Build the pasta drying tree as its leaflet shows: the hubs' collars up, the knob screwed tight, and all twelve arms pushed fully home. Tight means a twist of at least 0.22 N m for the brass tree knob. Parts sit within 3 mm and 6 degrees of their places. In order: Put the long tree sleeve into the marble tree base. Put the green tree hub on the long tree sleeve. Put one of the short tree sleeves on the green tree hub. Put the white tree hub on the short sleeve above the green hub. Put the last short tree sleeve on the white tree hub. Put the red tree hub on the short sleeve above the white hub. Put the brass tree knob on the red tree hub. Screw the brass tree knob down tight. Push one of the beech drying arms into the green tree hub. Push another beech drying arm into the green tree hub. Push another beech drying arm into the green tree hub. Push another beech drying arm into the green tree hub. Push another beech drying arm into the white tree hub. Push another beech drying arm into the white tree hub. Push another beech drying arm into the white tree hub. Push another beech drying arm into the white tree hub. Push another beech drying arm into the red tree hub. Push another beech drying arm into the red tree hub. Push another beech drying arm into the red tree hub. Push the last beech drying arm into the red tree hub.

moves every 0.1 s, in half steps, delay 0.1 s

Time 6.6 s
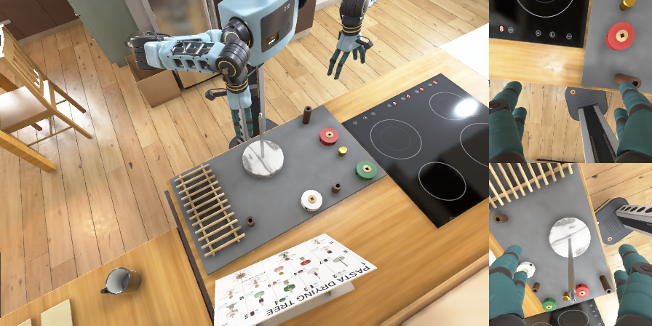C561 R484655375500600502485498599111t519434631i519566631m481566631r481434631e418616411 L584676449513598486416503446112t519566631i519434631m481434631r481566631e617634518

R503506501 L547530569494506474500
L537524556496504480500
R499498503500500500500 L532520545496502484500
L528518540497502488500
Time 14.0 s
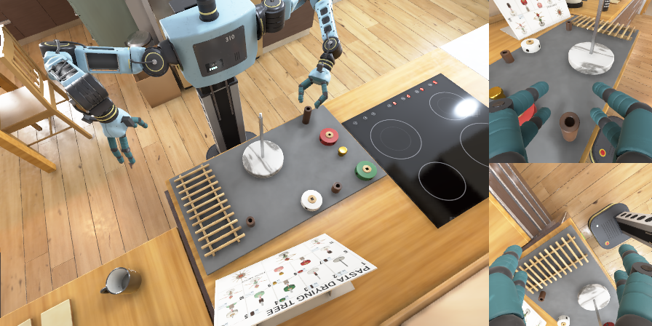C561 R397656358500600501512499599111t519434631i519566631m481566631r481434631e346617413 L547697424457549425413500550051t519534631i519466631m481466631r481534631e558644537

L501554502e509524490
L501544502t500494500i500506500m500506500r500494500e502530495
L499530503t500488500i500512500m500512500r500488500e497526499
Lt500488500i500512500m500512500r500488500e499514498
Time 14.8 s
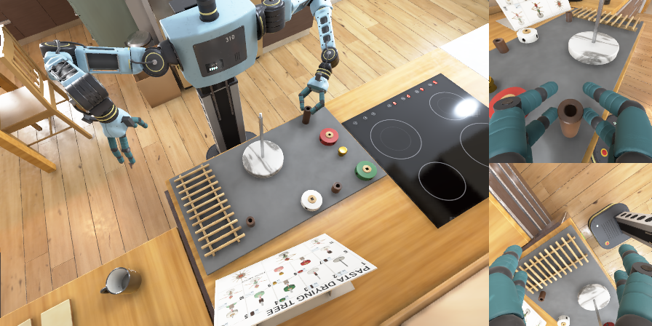C561 R397656358500600501512499599111t519434631i519566631m481566631r481434631e346617413 L547707424457550425413500550022t519519630i519481630m481478631r481522631e559650535

Lt500485494i500523490m500526489r500475489
Lt500481491i500529484m500534483r500467483
Lt500489495i500517491m500528487r500472487
L498482501t500511505i500484507m500502501r500499501
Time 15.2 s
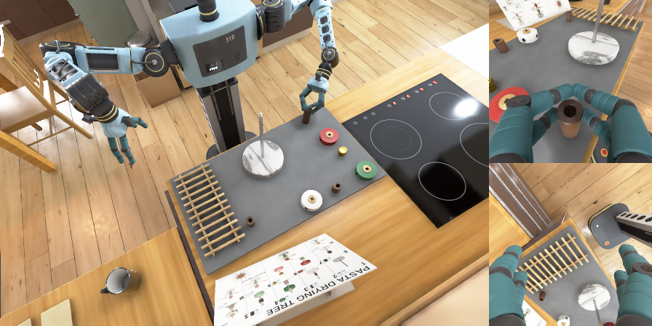C561 R397656358500600501512499599111t519434631i519566631m481566631r481434631e346617413 L547707424457550425413500550000t519508626i519497624m481479631r481520630e559650535

L497458497500502500500
L489430483501508502500r500498501
L476408464501516502500m500504500
L459396444503524503500m500505499r500496500
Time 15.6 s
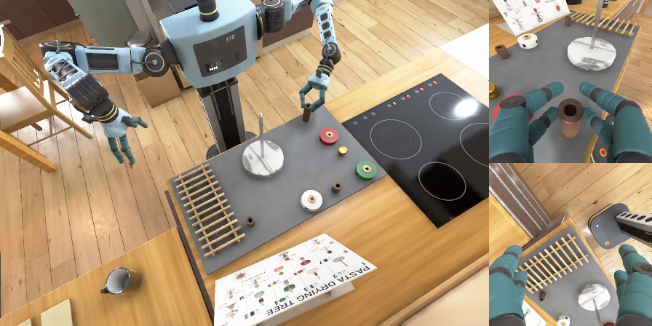C561 R397656358500600501512499599111t519434631i519566631m481566631r481434631e346617413 L546700423455550426415500552020t519518631i519483630m481478632r481522632e559649535

L445394426503532503500r500495499
L433392418503532503500m500506498
L424388419503530501500r500494499
L421384427502526499500m500507498
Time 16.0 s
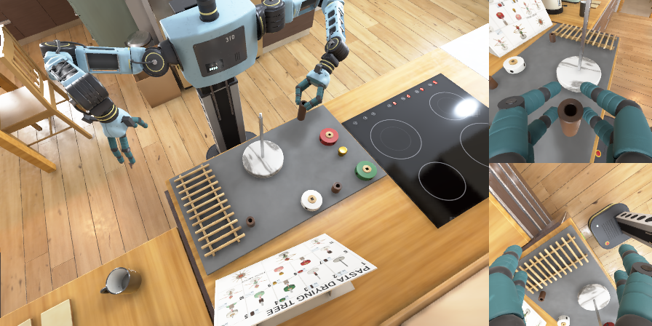C561 R397656358500600501512499599111t519434631i519566631m481566631r481434631e346617413 L536681409441551437426497567022t519519631i519481631m481479632r481522632e572645520

L420380434501522497500r500493498
L420376440501518497500m500507498r500492498
L421376442498516496500m500508498e529450390
L422376444498516496500m500508497e520438389
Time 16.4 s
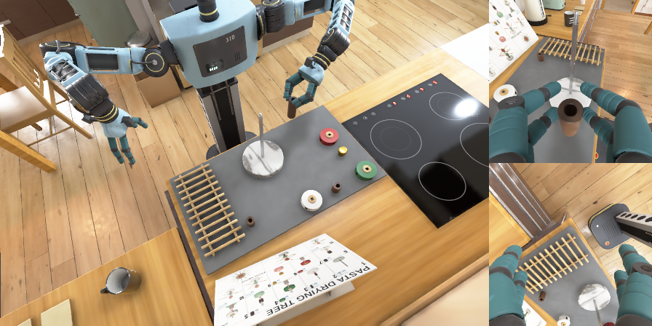C561 R397656358500600501512499599111t519434631i519566631m481566631r481434631e346617413 L525664400436553445433497574022t519519631i519481631m481479632r481522632e578641507

L421376442498516496500r500491497e510430385
L421378442499514498500m500509497e499426390
L419382441497514499500r500490497
L425394445496512502500m500510497
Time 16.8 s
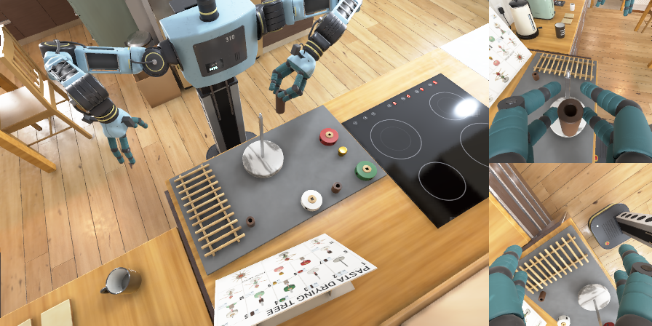C561 R397656358500600501512499599111t519434631i519566631m481566631r481434631e346617413 L512644390433555451440498580022t519519631i519481631m481479631r481521632e581630488

L433410450493510503500r500490497
L447432457493508505500m500511497
L458452463492506508500r500489496
L468474470
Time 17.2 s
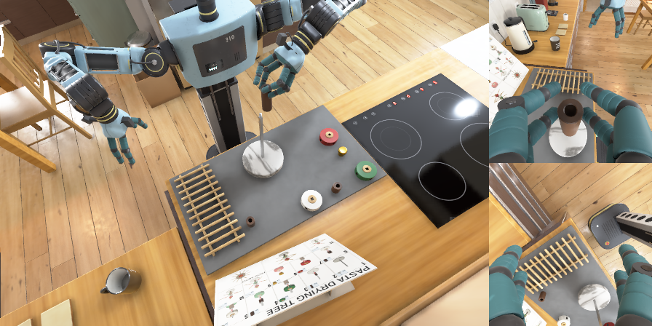C561 R397656358500600501512499599111t519434631i519566631m481566631r481434631e346617413 L501630381429553454445499583022t519519631i519481631m481479631r481521632e577621473

L475492478494502507500m500512496
L484500487r500489496
L491502495m500513496r500488496
hold
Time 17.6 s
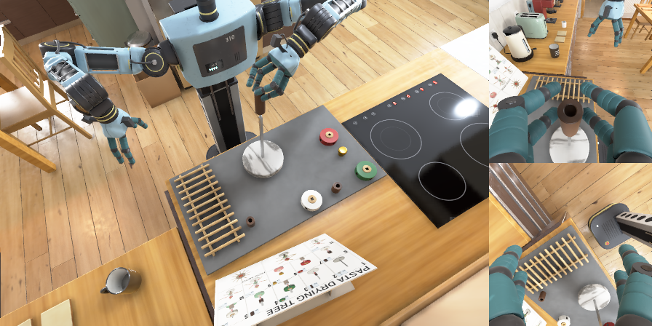C561 R397656358500600501512499599111t519434631i519566631m481566631r481434631e346617413 L497628377427550453446500584022t519519631i519481631m481479631r481521631e576620467

Lm500513496
Lm500514496r500487496
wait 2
Lm500515495r500486496
L502498504
L502498506
Lm500516495r500485496
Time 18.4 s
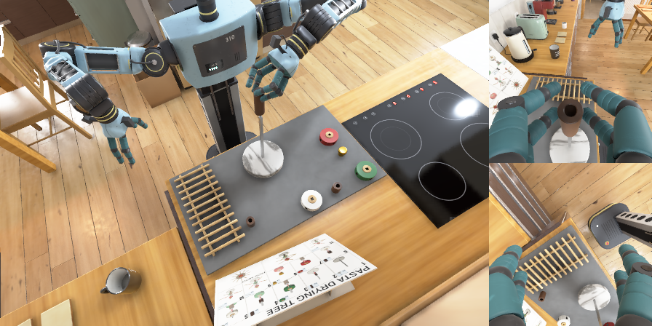C561 R397656358500600501512499599111t519434631i519566631m481566631r481434631e346617413 L497628377427549453446500584022t519519631i519481631m481479631r481521631e576620466

hold
Lr500485495
Lm500517495r500484495
hold
L501500502m500517494
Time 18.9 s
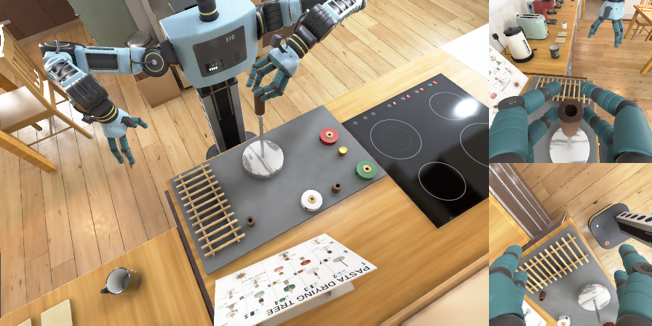C561 R397656358500600501512499599111t519434631i519566631m481566631r481434631e346617413 L497628377427549453446500584022t519519631i519481631m481479631r481521632e576620467

L498506501505500496500r500483494
L498512501506500493500
L498524501m500518494
L499532503503500497500m500518493r500482493
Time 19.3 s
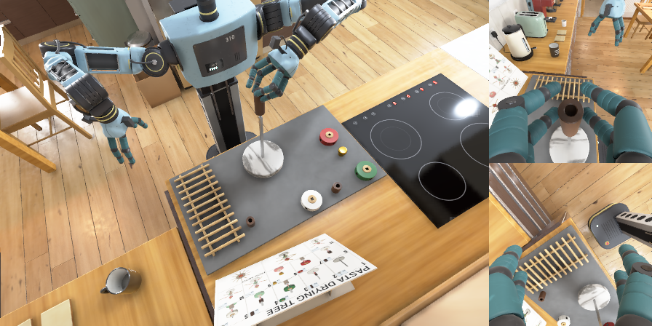C561 R397656358500600501512499599111t519434631i519566631m481566631r481434631e346617413 L497629377428551454446499584022t519519631i519481631m481480632r481521632e575620466

L500540504
L502542504e504508505
L502546504m500519493r500482493
L502552504r500481493
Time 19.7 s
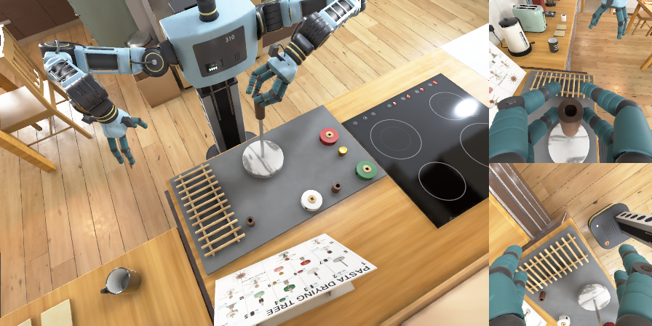C561 R397656358500600501512499599111t519434631i519566631m481566631r481434631e346617413 L497635377428553455446499584022t519519631i519481631m481479632r481521631e576621466

L502568504
L502582504m500519492
L502594504m500520492
L502598504r500480492
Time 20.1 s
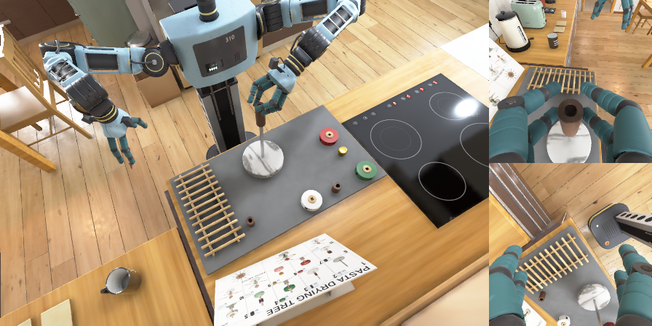C561 R397656358500600501512499599111t519434631i519566631m481566631r481434631e346617413 L497645377428553455446499584022t519519631i519481631m481479632r481521631e577625466

L500600504e505532496
L500600504m500520492
L499602503r500479492
L501602502
